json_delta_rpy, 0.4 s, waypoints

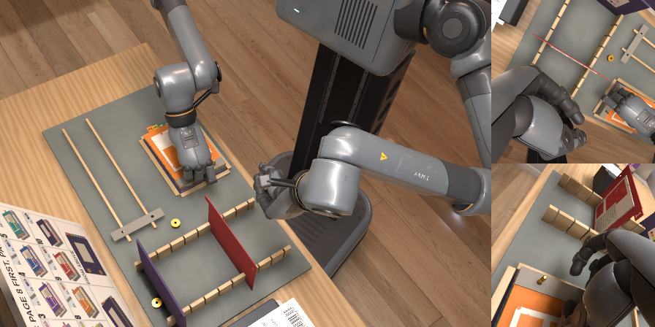R 398 -100 43, -4 -2 -100, 49 87 -4, 17, tips 17 23 108, 26 70 109, 6 44 74, -13 41 66. L 432 85 257, -50 -79 -36, -34 -20 92, 5, tips 17 -36 124, 24 -58 124, 6 -58 124, -14 -58 121. Camera 903 357 1091, -47 -31 -83, -63 77 6

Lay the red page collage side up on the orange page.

{"right": {"position": {"x": -0.9, "y": 0.3, "z": 10.2}, "thumb": {"thumb_x": 0.1, "thumb_y": 0.3, "thumb_z": 0.5}, "index": {"index_x": 0.2, "index_y": 0.1, "index_z": 0.0}, "middle": {"middle_x": 0.0, "middle_y": 0.0, "middle_z": 1.0}, "ring": {"ring_x": 0.0, "ring_y": 0.0, "ring_z": 0.6}}, "left": {"position": {"x": 0.1, "y": 0.0, "z": 0.0}, "thumb": {"thumb_x": 0.6, "thumb_y": -0.6, "thumb_z": -0.3}, "index": {"index_x": -0.2, "index_y": 0.6, "index_z": 0.2}, "middle": {"middle_x": 0.0, "middle_y": -0.2, "middle_z": 0.1}, "ring": {"ring_x": -0.4, "ring_y": 0.1, "ring_z": 0.0}}}
